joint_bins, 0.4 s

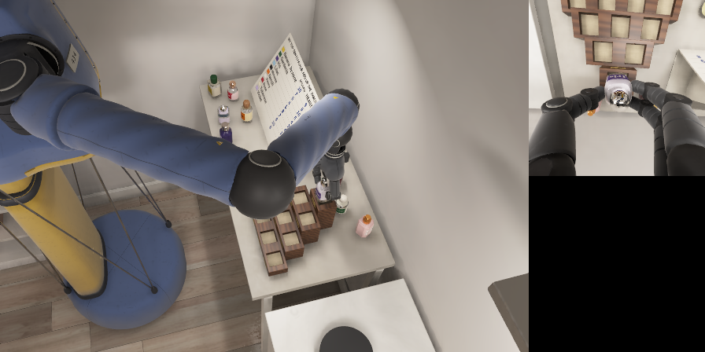R joints 101 44 -122 99 -65 3 53, 771 -333 201, 0 0 -100, 0 100 0, 36, tips 0 -29 176, 15 31 178, -15 28 178. Torso joints 878. Base. Camera 383 -1057 1456, 14 54 -83, 97 -25 1

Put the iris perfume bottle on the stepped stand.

127 127 126 127 131 128 128 35 128 128 128 128 128 128 128 128 128 130 128 128 128
